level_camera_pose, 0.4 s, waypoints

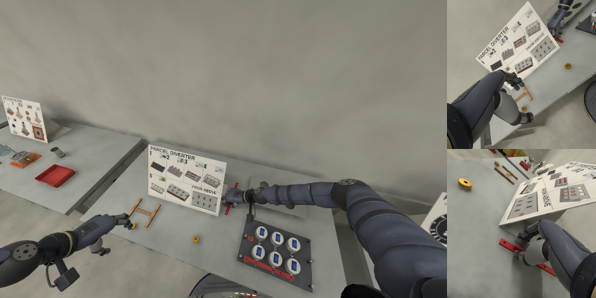R 30 775 342, -17 98 6, -92 -18 35, 14, tips 15 33 125, 24 62 126, 7 61 126, -10 40 66, -21 39 60. L -348 554 134, 0 100 0, -40 0 -92, 63, tips 15 -8 124, 24 -86 125, 6 -85 125, -10 -40 66, -22 -39 59. Base. Camera 798, 0 71 70, 100 0 0
R508694335483598506408482535014t500500500i500500500m500500500r500500500l500500500 L413638284500600500460500408063t500500500i500500500m500500500r500500500l500500500 B500500500

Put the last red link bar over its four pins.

R508694335483598507408482535000t500508500i499491500m500492500l501500500 Lr500500499
